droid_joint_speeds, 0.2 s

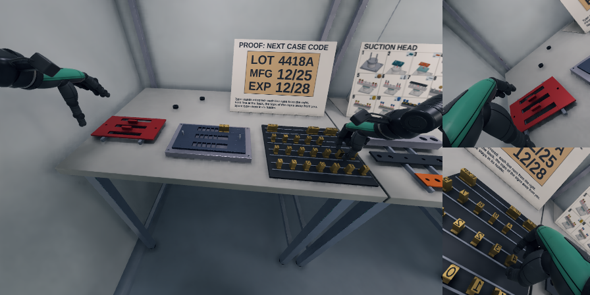R joints 30 80 -15 110 63 -66 34, 532 -406 27, 0 0 -100, 99 -14 0, 16, tips 15 25 125, 15 69 126, 6 43 74, -10 40 66, -21 39 60. L joints 86 73 -59 103 72 -59 22, 612 331 150, 24 -4 -97, -96 15 -24, 96, tips 15 12 123, 21 -106 124, 4 -106 125, -13 -107 122, -28 -104 102. Torso joints 180. Base. Camera 181 -4 372, 74 -4 -67, -5 -100 1

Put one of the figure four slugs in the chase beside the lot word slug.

[-0.01, 0.02, 0.01, 0.02, 0.01, 0.01, 0.02, 0.83, 0.000, 0.000, 0.000, 0.000, 0.000, 0.000, 0.000, 0.000, 0.000, 0.000, 0.000, 0.000, 0.000, 0.000, 0.000, 0.00, 0.00, 0.00, 0.00, 0.00, 0.00, 0.00, 0.00, 0.000, 0.000, 0.000, 0.000, 0.000, 0.000, 0.000, 0.000, 0.000, 0.000, 0.000, 0.000, 0.000, 0.000, 0.000, 0.000, 0.000, 0.000, 0.00]
